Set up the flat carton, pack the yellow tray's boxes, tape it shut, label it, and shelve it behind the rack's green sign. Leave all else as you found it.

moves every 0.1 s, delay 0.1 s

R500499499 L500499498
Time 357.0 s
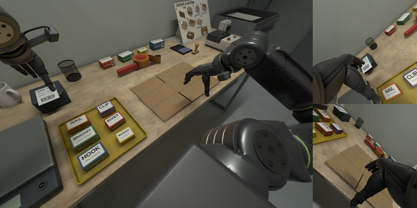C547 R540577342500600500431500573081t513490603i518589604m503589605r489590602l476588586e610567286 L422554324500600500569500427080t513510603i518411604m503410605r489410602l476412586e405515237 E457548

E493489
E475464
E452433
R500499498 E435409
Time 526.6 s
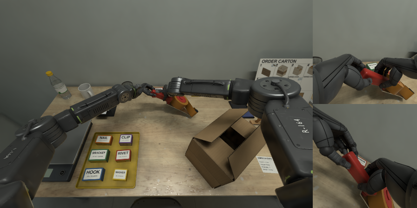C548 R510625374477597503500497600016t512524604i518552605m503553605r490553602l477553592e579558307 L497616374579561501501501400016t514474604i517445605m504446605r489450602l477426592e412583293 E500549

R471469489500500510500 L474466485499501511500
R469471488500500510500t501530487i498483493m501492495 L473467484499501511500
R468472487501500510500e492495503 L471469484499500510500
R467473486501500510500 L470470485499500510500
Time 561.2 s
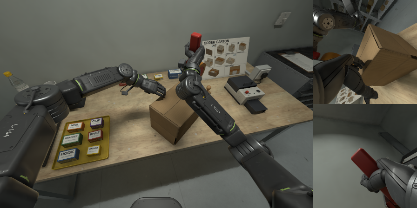C548 R532552375463485591588464530000t518544592i518532571m504527569r493520565l486525576e579603287 L501614369535586538412516545074t513503604i516416604m503418605r489418603l477418589e424564306 E500549

R477502474506500495500 Li505508502
R476502473506500495500e493508495 Li505509502
R476503474506499495500
R476503474506499495500 Li505509502
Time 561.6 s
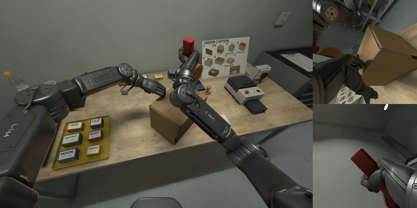C548 R524552367461482590586457528000t518544592i518532571m504527569r493520565l486525576e577605285 L501614369535585538412516545073t513503604i517416605m503418605r489418603l477418589e424564306 E500549

R476504475506499495500 Li505510502
R476505475506500495500e484515490
R475506475506500495500 Li505510502
R475506475506500496500 Li505511502
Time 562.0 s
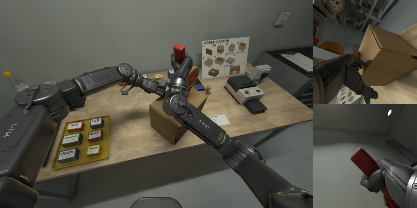C548 R516553359460478589583449525000t518544592i518532571m504527569r493520565l485525577e573609283 L501613369535585538412516545073t513503604i517417605m503418605r489418603l477418589e424564307 E500549

R475506475506500496500
R476506475506500496500
R477506475505499496500 Li505511502
R478506475505499496500
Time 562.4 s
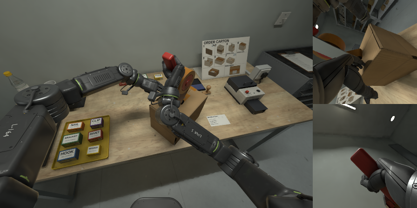C548 R508554350458474587579443521000t518544592i518532571m504527569r493520565l485525577e570612280 L502613369535585538412516545073t513503604i517417605m503418605r489418603l477418589e424564307 E500549

R478506475505499497500 Li505512502
R479507475505500497500
R478507475505500497500e486510489
R477507475505500496500e484511486 Li505512501
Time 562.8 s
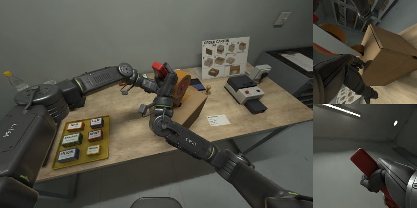C548 R501556342457471585576437517000t518544592i518532571m504527569r493520565l485525577e567614278 L502613369535585538412516545073t513503604i517417605m503418605r489418603l477418589e424564307 E500549

R476507476505499496500
R476508477505499496500 Li505512501
R478508477505499497500 Li505512501
R479508477505500497500
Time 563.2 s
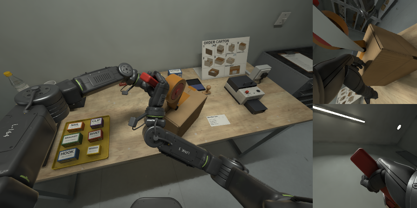C548 R494558334454469583572432514000t518544592i518532570m504527569r493520565l485525577e563617274 L502613369535585538412516545072t513503604i517418605m503418605r489418603l477418589e424564307 E500549

R478507477505500497500
R477507476505500497500
R477508475505499496500
R480507477504499497500 Li505511502
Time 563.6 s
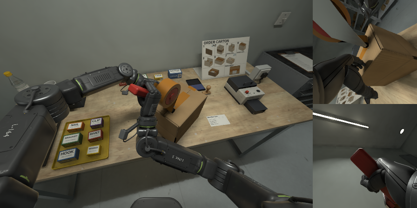C548 R486561326453466581568427509000t518544592i518532570m504527569r493520565l485525577e560618273 L502613369535585538412516545072t513503604i517419605m503418605r489418603l477418589e424564307 E500549

R485506481504499498500
R490504487502500499500
R495502493501500500500
hold
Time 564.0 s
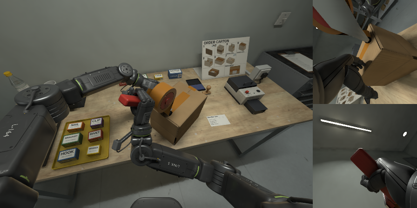C548 R482562321452464580566425506000t518544592i518532570m504527569r493520565l485525577e558619272 L502613369535585538412516545072t513503604i517418605m503418605r489418603l477418589e424564307 E500549

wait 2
R498501497500500501500
R496503494501500500500 L499506498
R492504490501500499500
R489506487502500498500
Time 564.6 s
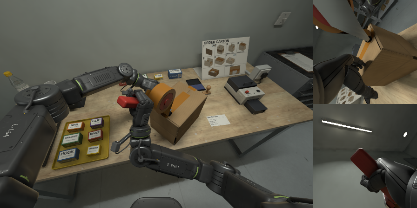C548 R481563320451464579565424505000t518544592i518532570m504527569r493520565l485525577e558619272 L502613369535585538412516545072t513503604i517418605m503418605r489418603l477418589e424564306 E500549

R486507485503500498500
R486509484504500498500
R486512485504500497500e492506491
R487515486504500497500e492508486 Li506511501
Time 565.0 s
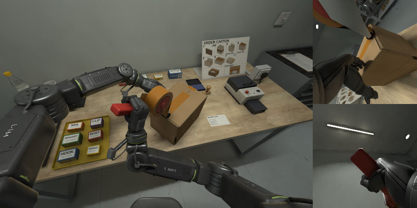C548 R477565315450462578562421502000t517544592i518532570m504527569r493520565l485525577e556620270 L501613369535585538412516544072t513503604i517418605m503418605r489418603l477418589e424564306 E500549

R489518489504500497500
R492519491504499497500
R494520494503499498500
R496520495502499499500 Li506511501
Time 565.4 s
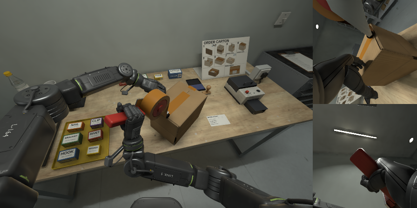C548 R473570312447461575557418497000t517544592i518532570m504527569r493520566l485526577e556621268 L502613369535585539412516544072t513503604i517419605m503418605r489418603l477418589e424564307 E500549

R498518497e497503492
R500516498499500502500
R500515498e494506485
R501514499
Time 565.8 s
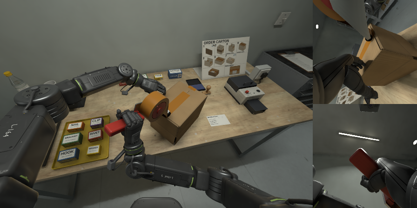C548 R472576311446460574554416494000t517543592i518531570m504526569r493521566l486527578e557622267 L502613369535585539412516544072t513503604i517419605m503418605r489418603l477418589e424564307 E500549

R501514499e493506487 Li506511502
R502514500497499505500
R502515500497499505500
R502514501
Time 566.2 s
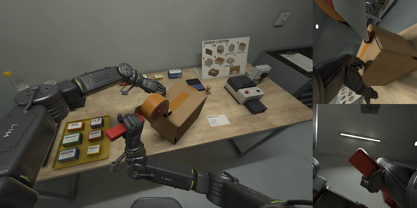C548 R472580310445460573552415493000t516542593i518530569m504526569r493521567l486528579e557622265 L502613369535585539412516544072t513503604i517419605m503418605r489418603l477418589e424564307 E500549

R501513501i500499495
R501511500
Li507510501
hold
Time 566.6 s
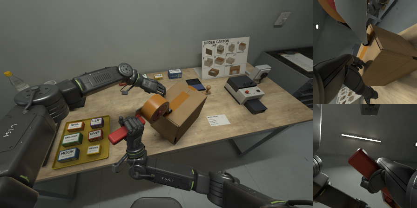C548 R472583310445460573551415492000t515541593i518529568m503526568r493521567l486530580e557622265 L501613369535585538412516544072t513503604i517419606m503418605r489418603l477418589e424564307 E500549

L500507499
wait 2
R502498502
R504494503494499508500
R507487505493500509500
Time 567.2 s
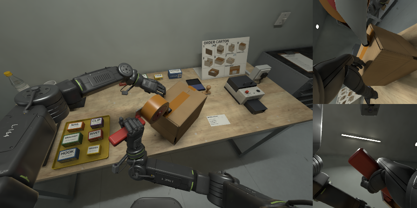C548 R472583310445460573551415492000t516541593i518529568m503526568r493521567l486530580e557622265 L501613369535585539412517544072t513503604i518419605m503418605r489418603l477418589e424564307 E500549

R509483506492500509500
R510480507492500509500
R510479508493499509500
R510478508493500509500
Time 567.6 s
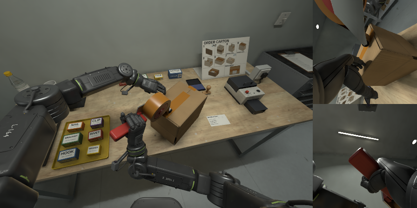C548 R475578312447461575556417497000t516542592i518530568m503526568r493521566l486529580e558623264 L502613369536585538412517544073t513503604i518418605m503418605r489418603l477418589e424564307 E500549

R509478508494500508500
R507481507495500506500
R506485505496500504500
R504490503 Li506511502
